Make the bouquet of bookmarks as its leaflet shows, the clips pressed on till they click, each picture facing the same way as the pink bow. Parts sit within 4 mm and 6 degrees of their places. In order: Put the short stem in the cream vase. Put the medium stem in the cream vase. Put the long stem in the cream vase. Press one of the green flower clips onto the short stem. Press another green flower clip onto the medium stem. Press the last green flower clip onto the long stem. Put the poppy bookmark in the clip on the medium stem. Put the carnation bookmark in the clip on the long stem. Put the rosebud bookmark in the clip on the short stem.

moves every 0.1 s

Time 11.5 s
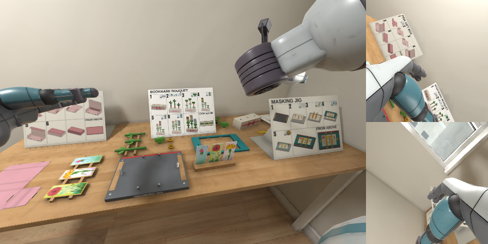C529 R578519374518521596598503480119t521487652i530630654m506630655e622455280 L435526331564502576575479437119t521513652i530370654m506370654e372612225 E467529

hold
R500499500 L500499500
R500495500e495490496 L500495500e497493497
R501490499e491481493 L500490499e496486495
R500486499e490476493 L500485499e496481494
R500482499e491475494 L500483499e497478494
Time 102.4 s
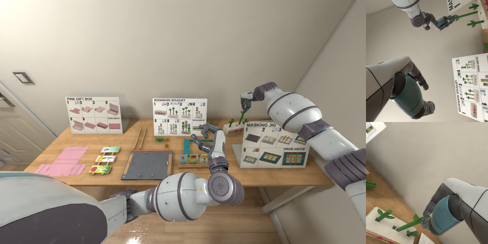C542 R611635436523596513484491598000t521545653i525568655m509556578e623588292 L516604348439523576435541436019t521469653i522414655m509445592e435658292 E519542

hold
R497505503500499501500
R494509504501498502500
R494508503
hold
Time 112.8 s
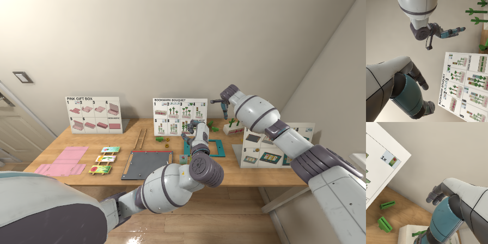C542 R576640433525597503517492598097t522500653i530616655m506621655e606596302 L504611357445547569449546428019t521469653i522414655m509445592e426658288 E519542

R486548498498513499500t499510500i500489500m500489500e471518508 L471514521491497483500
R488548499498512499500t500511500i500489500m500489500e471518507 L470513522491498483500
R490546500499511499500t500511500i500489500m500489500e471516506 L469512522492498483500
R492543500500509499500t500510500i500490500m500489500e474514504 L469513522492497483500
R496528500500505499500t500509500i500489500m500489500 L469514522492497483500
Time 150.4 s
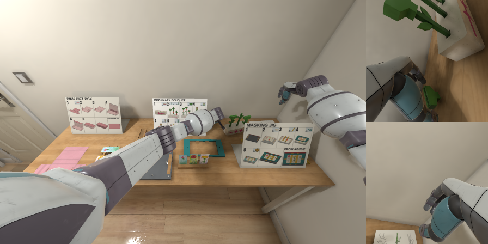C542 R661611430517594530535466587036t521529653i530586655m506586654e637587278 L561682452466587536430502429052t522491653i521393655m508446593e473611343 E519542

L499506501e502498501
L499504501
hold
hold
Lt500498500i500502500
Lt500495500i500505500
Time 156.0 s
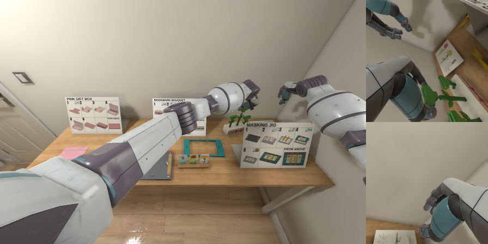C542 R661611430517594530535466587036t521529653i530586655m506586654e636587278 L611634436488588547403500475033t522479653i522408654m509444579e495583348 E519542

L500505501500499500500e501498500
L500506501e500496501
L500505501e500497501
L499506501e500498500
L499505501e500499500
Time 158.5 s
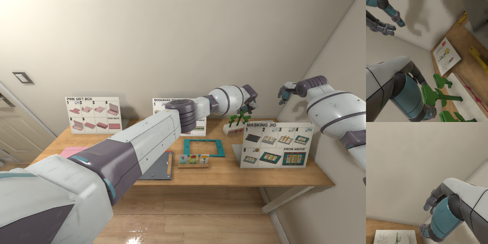C542 R661611430517594530535466587036t521529653i530586655m506586654e636587278 L612641437488588547403501474033t522479653i522408654m509444579e496580349 E519542

L500501501
hold
hold
hold
Lt502478496i502521496
Lt500498500i500502500
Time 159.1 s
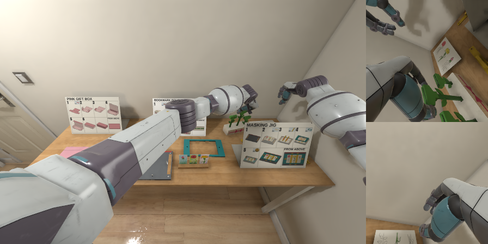C542 R661611430517594530535466587036t521529653i530586655m506586654e636587278 L612641437488588547403501474033t522479653i522407654m509444579e496580348 E519542

Lt500501500i500499500
hold
Lt501500500
Lt500501500i501500500
Lt500504500i500496500
Lt500507500i500491500m500501506
Lt500509500i499489500m500500507
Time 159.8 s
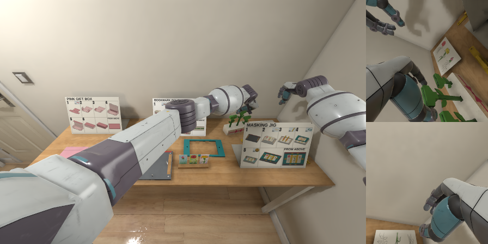C542 R661611430517594530535466587036t521529653i530586655m506586654e636587278 L612641437488588547403501474044t521486653i522399655m509445582e496580348 E519542

Lt500507500i499491500m500500507
Li500496500m500500507
Lt500501500i500499500m500501506
R491501495499499502500t500503500i500497500m500497500 L499498499m500501505
R473501484498496505500t500505500i500495500m500495500 L496494497499500499500
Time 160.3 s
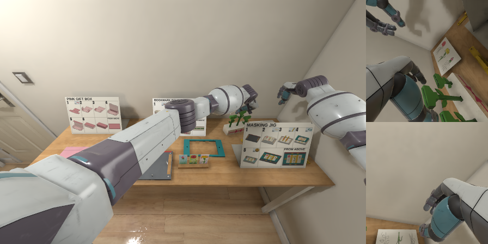C542 R659611429516594529535467588035t521530653i530585655m506586654e637587277 L612641437488588547403501474052t521491653i521393655m509446591e496580348 E519542

R458500475498494507500t500501500i500499500m500499500 L492486494499499498500
R453499472498494509500t501508499i500495499m500498499 L489477491498499496500m500500501
R452499472497494510500t500499500i500499500m500499500 L481473490497499492500
R452500473497493510500t500501500i500498500m500499500e509506482 L465477490495499487500
R452502474496493509500t501510498i500493498m500496499e508505483 L451485491493498484500
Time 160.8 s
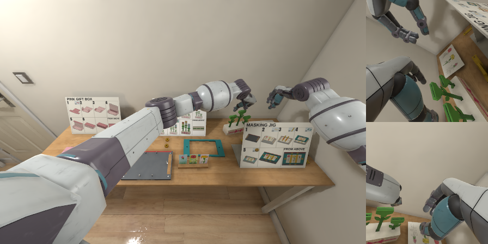C542 R633611414498596527529475592026t521534653i530581654m506582654e641592266 L600630431500591542405513472052t521491653i521393655m509446593e475582356 E519542

R451502474496493509500t500499500i501500500m501500500e506506485 L445489493492497482500
R451499474497493510500t500506498i500496499m500497499e504506486 L446489493493495482500
R453499472497493510500t499495501i500504501m500501501 L447492491495491484500
R454500472497493510500i500503501 L448495490496488485500
R453501472496493510500 L448495490497486486500
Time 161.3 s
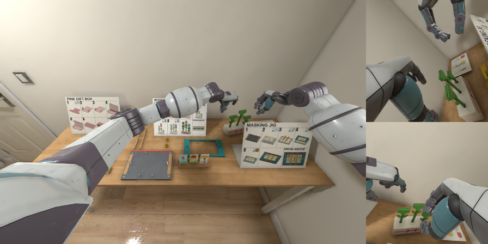C542 R607611400480596521521483596024t521536653i530580654m506581654e644596258 L574625427522591536418537456052t521491653i521393655m509446593e437595355 E519542

R452502473496493510500t500498501 L447496492497486486500e444528480
R452501474497493510500 L447496492497486486500
R452502474497493510500 L447496492497485487500
R453504473497493509500 L448495491497484489500
R453507473496493509500e498509493 L449495491498482491500
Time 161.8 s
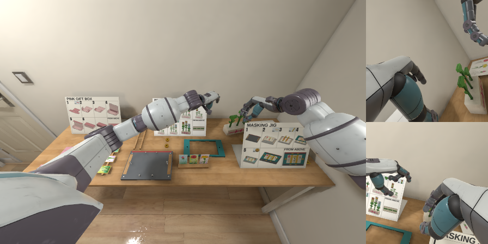C542 R581612385463592513511490599026t521535653i530581655m506581655e644602253 L546621422532586538443550435052t521491653i521393655m509446593e411610341 E519542

R454511474496493510500 L449496490498481492500
R454514475497493509500 L449496491498481492500
R454518475498494508500 L449496491498482493500e471515474
R455521475498496506500 L449496491498482493500e472511475
R457526476 L449495491498481492500e475511475
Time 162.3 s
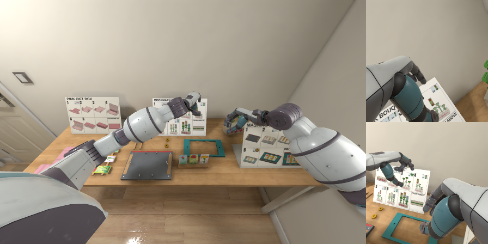C542 R557621371450587505503495600026t521535653i530581655m506581655e641610249 L520618417532583545475554419052t521491653i521393655m509446593e395619327 E519542

R459530477 L449495491497481493500
R461535478 L449496491497481494500
R464537480 L450494491498480495500
R465540481 L450495491498480496500e484505482
R467542482 L450495491499480497500e485502485
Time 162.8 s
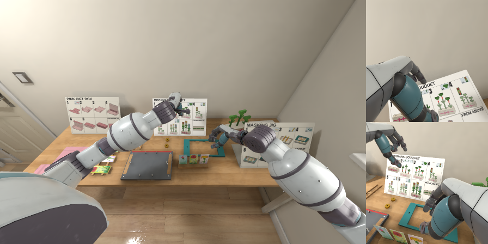C542 R537640360450586505503496600026t521535653i530581655m506581655e633623244 L493615413525582552510551415052t521491653i521393655m509446593e384623315 E519542

R472544484 L450495491498479497500e487502486
R479537488 L451495491498479497500e490502487
R490520494 L451494491498480497500e490501489
R498506499 L451495491498480497500e491501490
L450497492497479497500e492501491
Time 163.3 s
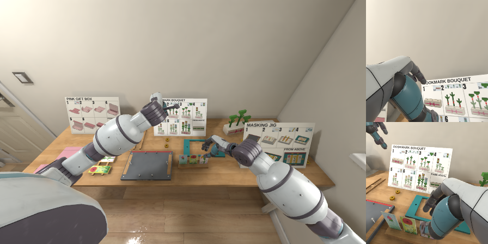C542 R530652356450586505503496600026t521535653i530581655m506581655e628631239 L466611408512582556543546423052t521491653i521393655m509446593e376623308 E519542

L450494492498479497500e493499492
L450494492498479498500e493499493
L459497493498483498500e495499495
L478498496
L494501499499496501500
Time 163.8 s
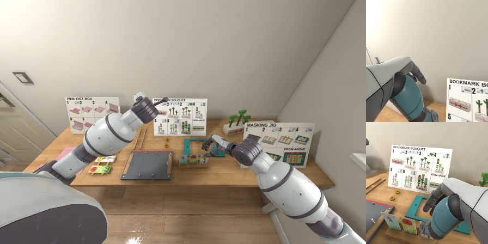C542 R530652356450586505502496600026t521535653i530581655m506581655e628630239 L447609405502583556563542435052t521491653i521393655m509446593e372623304 E519542

hold
L501501501
R500500500
hold
L499500500
